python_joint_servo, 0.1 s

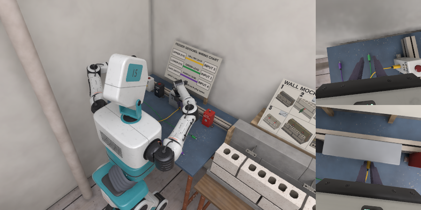R joints 96 -11 -102 45 -87 72 -122, 605 91 63, 27 7 -96, 0 -100 -7, 14. L joints 118 63 -122 81 87 -90 103, 490 530 110, 1 29 -96, 100 -3 0, 34. Torso joints 305. Base. Camera -391 -615 1130, 55 52 -66, 69 -72 0
right.servo_j([1.671, -0.199, -1.789, 0.784, -1.524, 1.264, -2.129])
right.gripper.move(0.014)
left.servo_j([2.060, 1.098, -2.123, 1.414, 1.510, -1.563, 1.802])
left.gripper.move(0.034)
torso.move(0.305)
base.move(0.000, 0.000, 0.000)

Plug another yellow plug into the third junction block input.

right.servo_j([1.673, -0.193, -1.792, 0.796, -1.536, 1.249, -2.119])
right.gripper.move(0.000)
left.servo_j([2.058, 1.096, -2.123, 1.411, 1.511, -1.562, 1.801])
